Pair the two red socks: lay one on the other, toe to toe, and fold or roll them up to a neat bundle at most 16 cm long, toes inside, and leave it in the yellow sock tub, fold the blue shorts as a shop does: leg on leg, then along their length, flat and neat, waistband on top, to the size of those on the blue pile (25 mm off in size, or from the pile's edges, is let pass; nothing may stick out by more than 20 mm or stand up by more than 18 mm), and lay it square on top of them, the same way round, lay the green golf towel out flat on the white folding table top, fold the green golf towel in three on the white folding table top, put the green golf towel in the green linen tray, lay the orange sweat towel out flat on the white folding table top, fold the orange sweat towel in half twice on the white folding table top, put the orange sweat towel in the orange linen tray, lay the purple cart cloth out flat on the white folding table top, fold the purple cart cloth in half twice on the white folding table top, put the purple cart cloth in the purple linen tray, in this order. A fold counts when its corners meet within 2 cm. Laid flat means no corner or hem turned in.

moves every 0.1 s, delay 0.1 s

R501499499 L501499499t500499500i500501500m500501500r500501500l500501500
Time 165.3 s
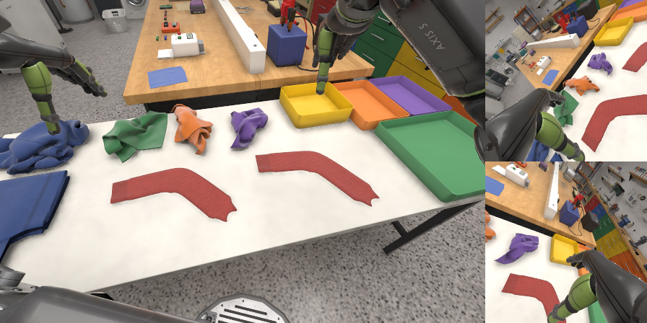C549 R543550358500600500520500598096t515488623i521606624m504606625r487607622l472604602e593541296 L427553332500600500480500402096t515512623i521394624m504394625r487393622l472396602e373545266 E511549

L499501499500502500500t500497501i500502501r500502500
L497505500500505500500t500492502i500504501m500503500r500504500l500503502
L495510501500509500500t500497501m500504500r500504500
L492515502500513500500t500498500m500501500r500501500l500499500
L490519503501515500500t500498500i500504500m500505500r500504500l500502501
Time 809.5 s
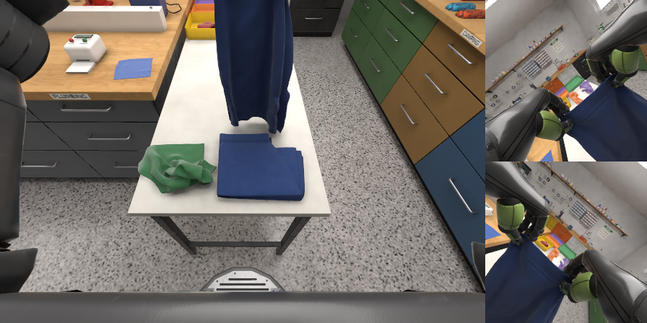C555 R522532403492593536478463590000t516542622i521559625m504556625r487553622l472555609e579511304 L490530403508593537480538409000t516458623i521442625m504444625r488448622l472446609e431523310 E500555

hold
hold
hold
hold
hold
hold
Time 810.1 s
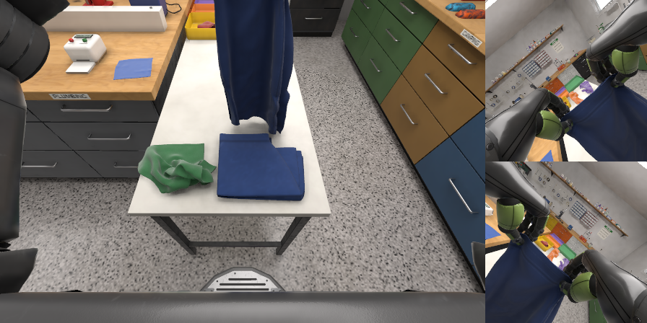C555 R522532403492593536478463590000t516542622i521559625m504556625r487553622l472555609e579511304 L490530403508593537480538409000t516458623i521442625m504444625r488448622l472446609e431523310 E500555

hold
R503499503500501500500 L502499501500499500500
R505500508500502500500 L505499503
R507502512 L507500505500499500500
R507503514501502501500 L507501505500498500500
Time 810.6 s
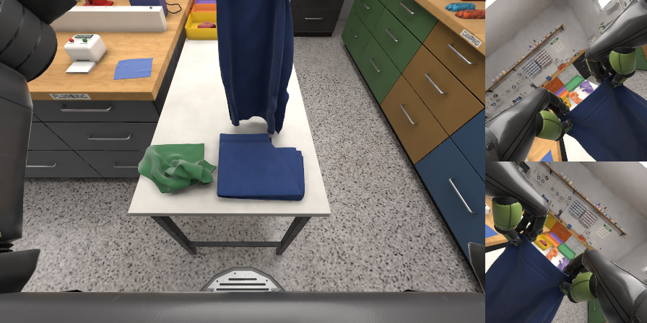C555 R523532406492593536480463591000t516542622i521559625m504556625r487553622l472555609e577512305 L491530404508593537481537409000t516458623i521442625m504444625r488448622l472446609e434522311 E500555

R506505513e488506506 L506503505
R504506509501501500500e489506505 L503504504
R501508504e494507505 L500506502e505501501
R498511500500500500500 L497508500
R495513498 L493510499501501500500
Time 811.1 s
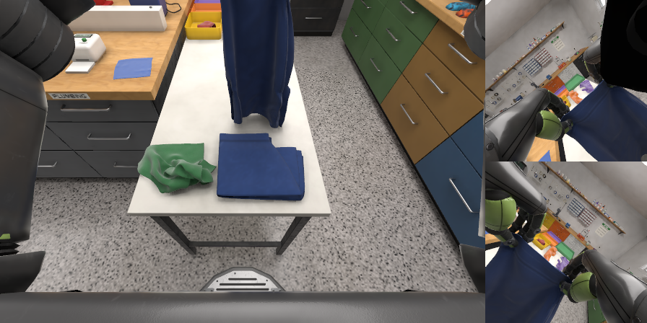C555 R525536412492593537481462591000t516542622i521559625m504556625r487553622l472555609e573515307 L493533407507593536483537409000t516458623i521442625m504444625r488448622l472446609e438523311 E500555

R492514496500499500500 L490514498
R489511495 L487512497500501500500
R486508493500499500500 L485509496
R484506492499499500500 L484506494499501500500
R484505490 L483505492
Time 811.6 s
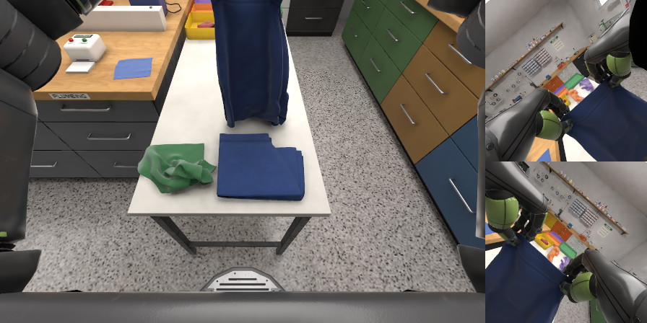C555 R519543410492593536480463591000t516542622i521559625m504556625r487553622l472555609e573517308 L487541407507593536481537409000t516458623i521442625m504444625r488448622l472446609e430527311 E500555

R483503489499499500500 L482505491499501500500
R484502488499499499500 L483504491498501500500
R486502488498500499500 L486503490498501500500
R488502487498500500500 L488503489498501501500
R490502486498499500500e497496499 L490503487498501501500
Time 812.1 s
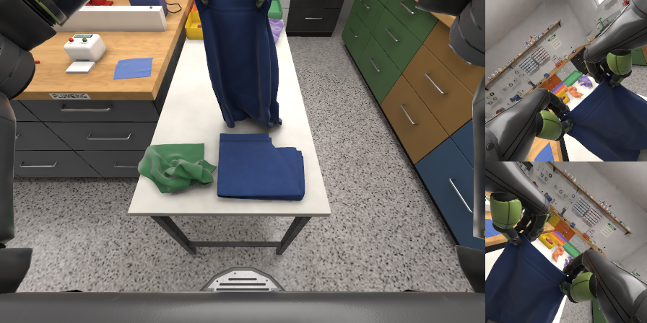C555 R511545405492594533479466592000t516542622i521559625m504556625r487553622l472555609e571516308 L479543403508594534480535408000t516458623i521442625m504444625r488448622l472446609e422529309 E500555

R492501484498498499500 L492503486498501500500
R492501483497499499500 L492502484497501500500
R492500482497499500500 L492502483496501501500
R493500481497499500500 L493501483497501501500
R495500481497499499500 L495501483497501501500
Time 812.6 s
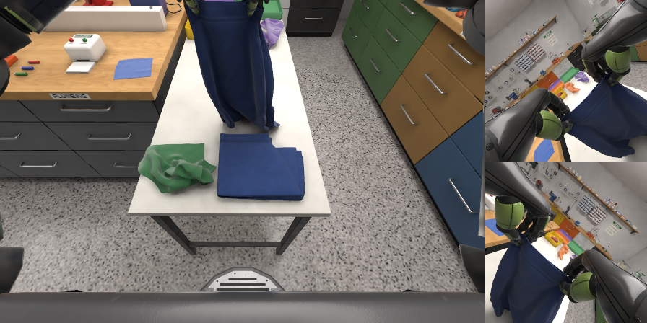C555 R506547396493596528476471593000t516542622i521559625m504556625r487553622l472555609e572513307 L474546394507596528477529407000t516458623i521442625m504444625r488448622l472446609e413530306 E500555

R497500481497498499500 L497501483497502501500
R499500481497498500500 L498501482497502501500e493497495
R500500481497499500500e504495496 L500501482497501501500e493496495
R500500481497499499500 L500500482497501501500
R500498481497499499500 L500499482
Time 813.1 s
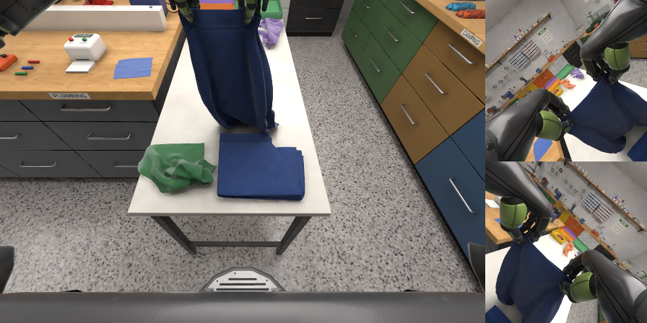C555 R505548387493597524474475593000t516542622i521559625m504556625r487553622l472555609e575510305 L473547386506597524475524406000t516458623i521442625m504444625r488448622l472446609e409529303 E500555

R500500481 L500500482497501500500
R500499482498499500500 L500500482497501501500
R500499482497499499500 L500500482497501501500
R500499481497499499500 L500500482
R500499481498499499500 L500499482498501501500
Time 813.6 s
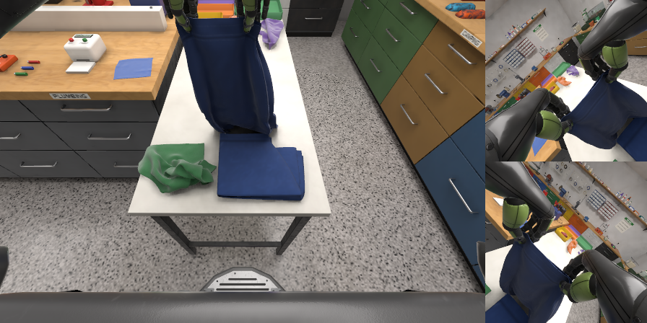C555 R504548378494598519472480594000t516542622i521559625m504556625r487553622l472555609e578508303 L472548377505598519473520406000t516458623i521442625m504444625r488448622l472446609e405529301 E500555

R500499481498499499500 L499499481497501501500
R500499481497499499500e503495496 L500499481497501500500
R500499481497499500500e503495496 L500500482498501501500
R500499482498499500500e504497497 L500500482498502501500
R500500482498498499500e504498497 L500501481497502501500
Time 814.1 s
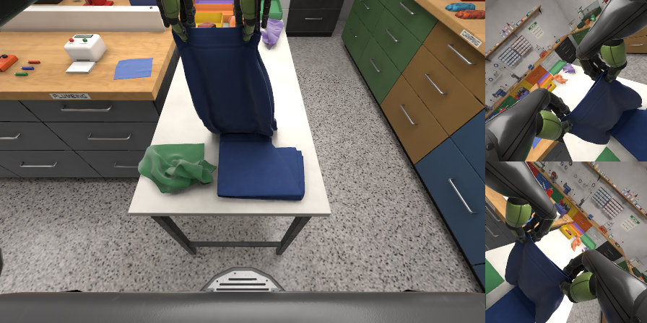C555 R504549368495599514470485594000t516542622i521559625m504556625r487553622l472555609e581505300 L472548368504599515471516406000t516458623i521442625m504444625r488448622l472446609e401529298 E500555

R500500481498498499500e503497497 L500501482
R500500481498499499500 L500501482498501500500
R500500481498499500500 L501500481498502501500
R501501481497498500500 L501501481498502501500
R501500481 L501501482498501501500
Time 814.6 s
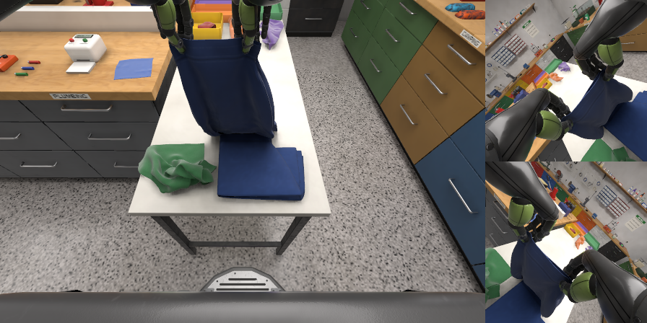C555 R504550358496599511467489594000t516542622i521559625m504556625r487553622l472555609e584504298 L472550358503599511468512406000t516458623i521442625m504444625r488448622l472446609e398529296 E500555

R501500482498499499500 L501502482497501501500
R501501482498498499500 L501502481498502501500
R501501482498498499500 L501502482498502500500
R501501481498498499500 L501502482498502500500e496498495
R501501483e503497496 L501501484498501501500
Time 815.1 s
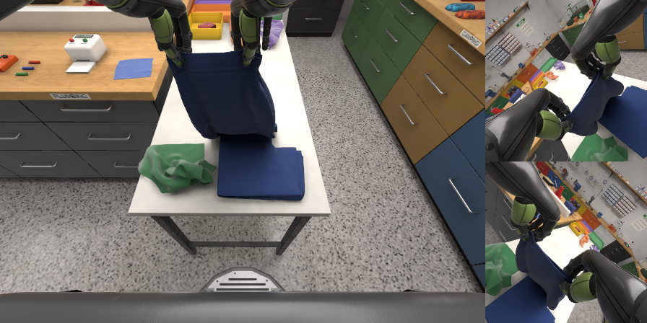C555 R504551349498600507464493593000t516542622i521559625m504556625r487553622l472555609e587503296 L472551349503600507465508407000t516458623i521442625m504444625r488448622l472446609e395529293 E500555

R501500486499499500500e502496497 L501500486499501501500
R501499489499499500500e502498498 L501500489499501500500
R501500493499499500500 L501501493499501500500
R501500496
hold
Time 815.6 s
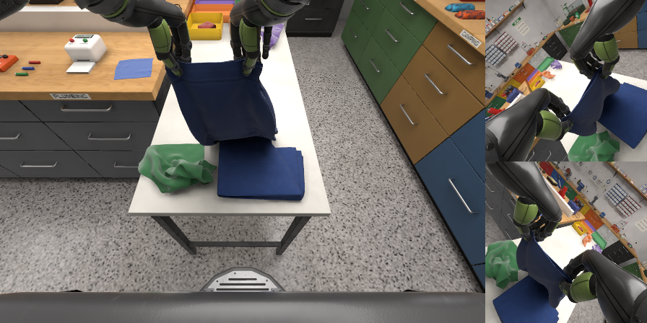C555 R504552344498600505462494592000t516542622i521559625m504556625r487553622l472555609e588502295 L472552343502600505463506407000t516458623i521442625m504444625r488448622l472446609e393528292 E500555

hold
hold
hold
hold
hold
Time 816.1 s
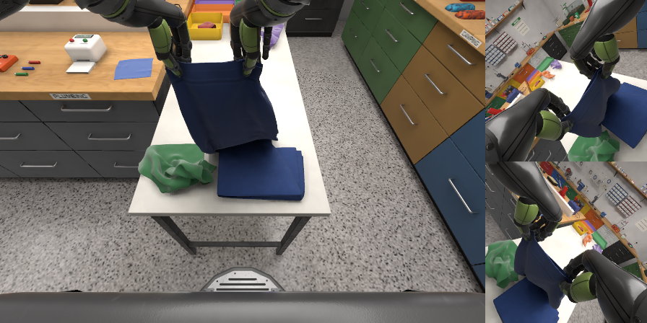C555 R504552343498600505462495592000t516542622i521559625m504556625r487553622l472555609e588502294 L472552343502600505463505407000t516458623i521442625m504444625r488448622l472446609e393528292 E500555

hold
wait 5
R502498498 L503498498
R505499498 L505499498
R508499498 L508499499
R509499498 L510499499
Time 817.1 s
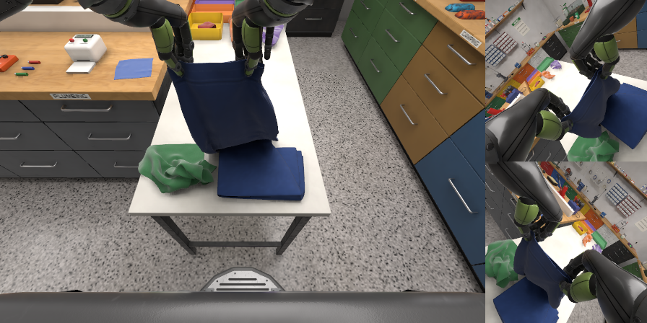C555 R505552343498600505462495592000t516542622i521559625m504556625r487553622l472555609e589502294 L473552343502600505463506407000t516458623i521442625m504444625r488448622l472446609e394528292 E500555

R510499498 L511499498
R511499497 L511500498
R511500497 L511500498
R511499498 L511500498
R511499497499500500500 L511499498
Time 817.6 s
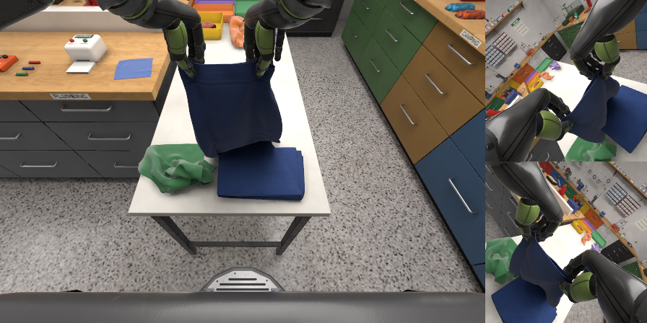C555 R510553343498600505462494592000t516542622i521559625m504556625r487553622l472555609e594503292 L479553343502600505463505407000t516458623i521442625m504444625r488448622l472446609e398527295 E500555

R511499497 L511499498
R510499496 L511500497
R510499495500499500500 L510500496
R511499494 L511500495499501501500
R511499494499499500500e508501494 L511500495
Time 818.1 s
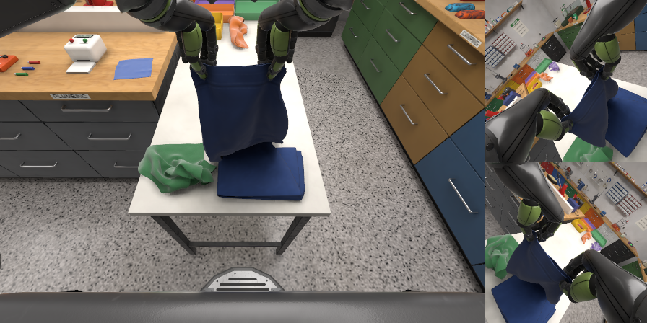C555 R517553341498600504461495592000t516542622i521559625m504556625r487553622l472555609e600506290 L485553342502600504463505407000t516458623i521442625m504444625r488448622l472446609e403526299 E500555

R510499494 L510500495499501500500
R509499494499499499500 L508500495
R508499493 L508500494499501500500
R507499492499499499500 L507500493
R506499492 L506500493499501500500
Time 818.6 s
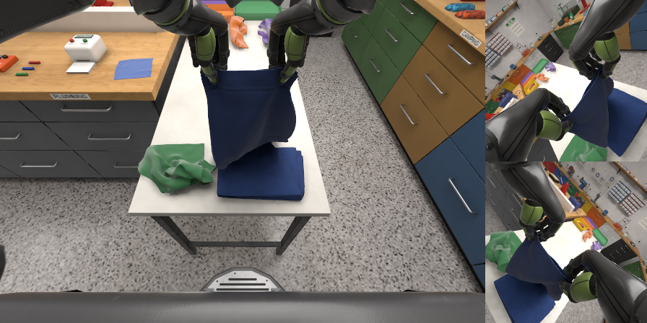C555 R521553338499600503460497592000t516542622i521559625m504556625r487553622l472555609e603506287 L490554340501600503461503408000t516458623i521442625m504444625r488448622l472446609e406525301 E500555

R504499492499499500500 L505500493
R503499494 L503500494500501501500
R502499495 L502499495
hold
hold
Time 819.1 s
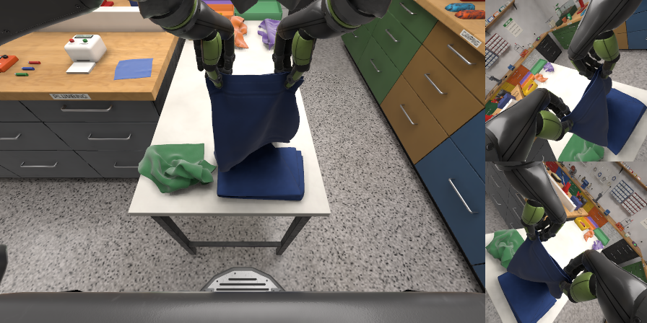C555 R523554336499600501459498591000t516542622i521559625m504556625r487553622l472555609e606507285 L492555337500600502460502408000t516458623i521442625m504444625r488448622l472446609e407524302 E500555

hold
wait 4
R500497498 L500499499
R501496498 L501499500
R502495498 L502499500
R503495497 L502499500
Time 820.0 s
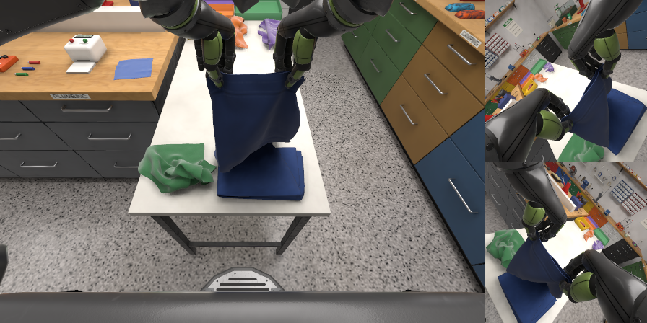C555 R523553335499600501459498591000t516542622i521559625m504556625r487553622l472555609e606507285 L492555338500600502460502408000t516458623i521442625m504444625r488448622l472446609e408524302 E500555

R503495497 L502498500499500500500
R502494497 L503498500
R502494497500500499500 L503498500
R502495497 L502498500
R501496497 L501498500
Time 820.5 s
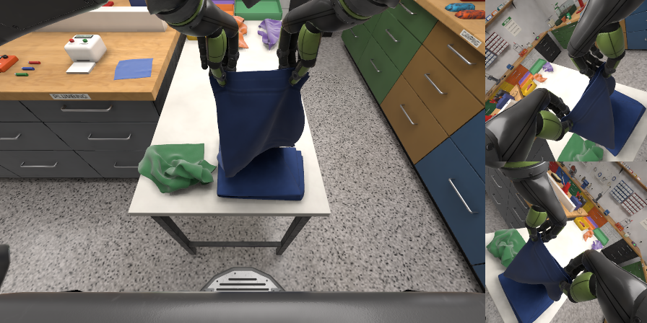C555 R525551335500600501459499591000t516542622i521559625m504556625r487553622l472555609e607507284 L493554338500600501460501408000t516458623i521442625m504444625r488448622l472446609e409524303 E500555

hold
R500498498 L500499499500500499500
hold
hold
hold
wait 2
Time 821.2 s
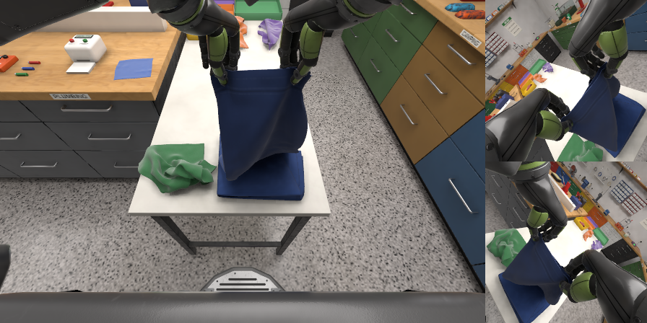C555 R525551334500600501459499591000t516542622i521559625m504556625r487553622l472555609e607507283 L494554339501600501460501408000t516458623i521442625m504444625r488448622l472446609e409524303 E500555

hold
R499497501 L499497500
R499496504 L498495502
R498494507 L497493504
R497493508 L497491505
R497493509 L496489506
R497492510 L496489507500500501500
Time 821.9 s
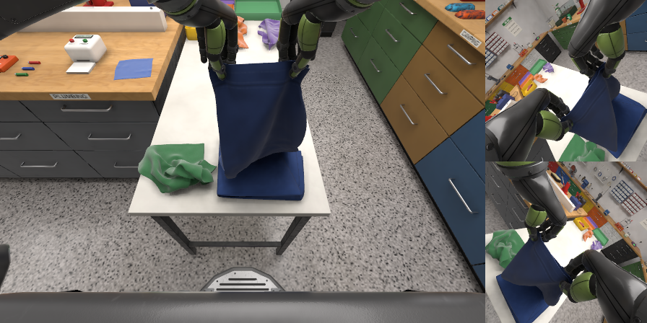C555 R524549337500600501459499591000t516542622i521559625m504556625r487553622l472555609e606506285 L493552341501600501460501408000t516458623i521442625m504444625r488448622l472446609e409524303 E500555

R497492511 L496489507e502494499
R497492510 L497489507e501494498
R496492510e491496504 L496489507
R496492510500500500500 L496489506
R497492510 L496489505
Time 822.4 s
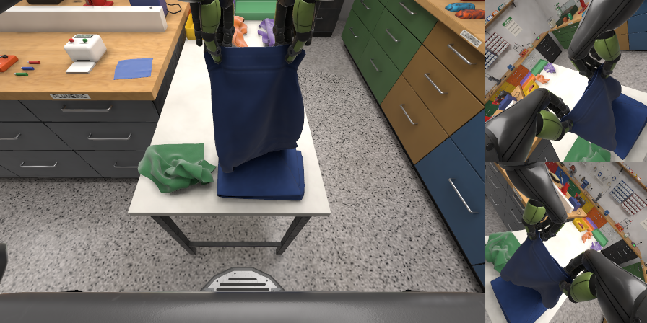C555 R523545344500600501459499591000t516542622i521559625m504556625r487553622l472555609e602505287 L491546345500600500460501408000t516458623i521442625m504444625r488448622l472446609e410521302 E500555

R498494508 L497492504
R499495505500500500500 L498494503
R499496503 L499495502
hold
hold
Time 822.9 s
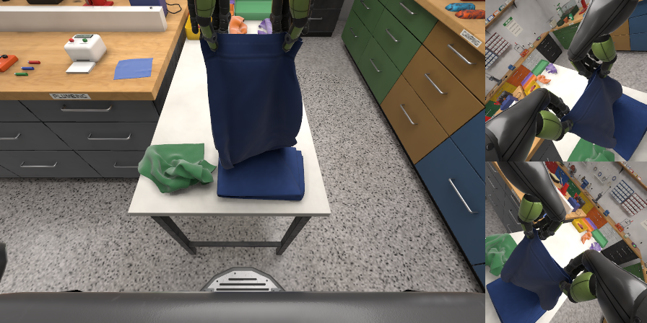C555 R522543348500600500459499591000t516542622i521559625m504556625r487553622l472555609e599504289 L490542348500600501460501408000t516458623i521442625m504444625r488448622l472446609e411520302 E500555

hold
hold
hold
hold
hold
hold
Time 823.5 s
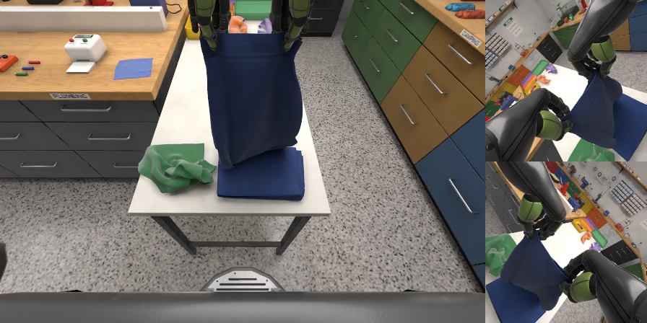C555 R522543348500600501459499591000t516542622i521559625m504556625r487553622l472555609e599504289 L490542348500600501460501408000t516458623i521442625m504444625r488448622l472446609e411520302 E500555

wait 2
R500497501 L500497501
R500495503 L500495503
R500493505 L500492506499500500500
R500492507 L499490508
R500492509499500500500 L499490509
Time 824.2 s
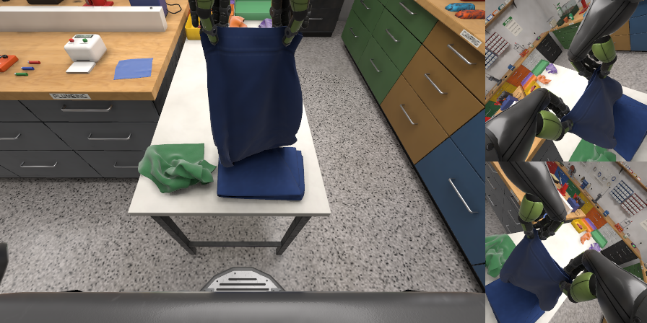C555 R522541351500600501459499591000t516542622i521559625m504556625r487553622l472555609e598504290 L490540351500600500460500408000t516458623i521442625m504444625r488448622l472446609e413519303 E500555

R500492510 L500490509
R499493510 L500491510
R500494510 L499492511
R500495511 L499493511
R500495512 L500493511
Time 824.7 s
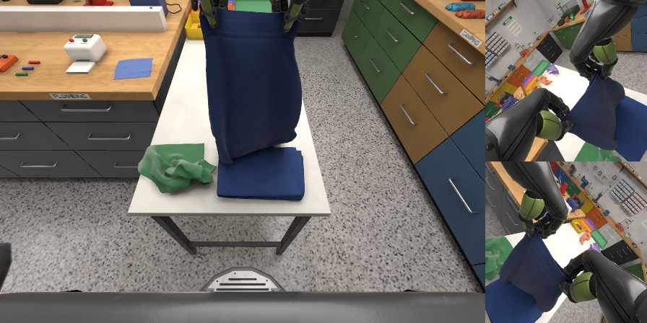C555 R522538357500600499459500591000t516542622i521559625m504556625r487553622l472555609e595504292 L490536357500600499460500408000t516458623i521442625m504444625r488448622l472446609e416518304 E500555

R499495512 L500493512
R499495512e490499505 L500494512
R500496511e491499505 L500496511
R500497509 L500497509
R500498506 L500498506
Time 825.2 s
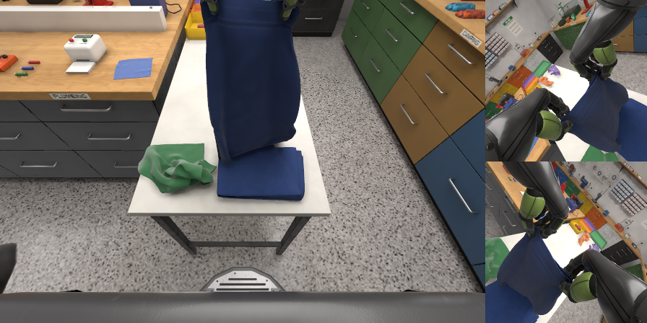C555 R522536364500600499459500591000t516542622i521559625m504556625r487553622l472555609e591504295 L490534364500600499460500408000t516458623i521442625m504444625r488448622l472446609e420517305 E500555

R500498503 L500498504
R500498501
hold
hold
hold
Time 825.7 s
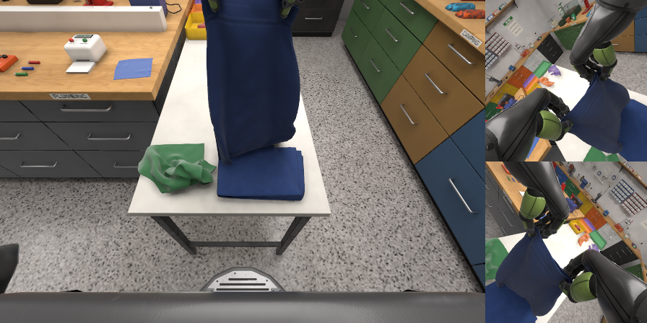C555 R521536366500600500459500591000t516542622i521559625m504556625r487553622l472555609e589505296 L490534366500600500460500408000t516458623i521442625m504444625r488448622l472446609e422517306 E500555

hold
hold
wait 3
R500497499501501500500 L499497500501502500500
R499495500502502500500 L499494502501503500500
R499493500502504500500 L498492503501504500500
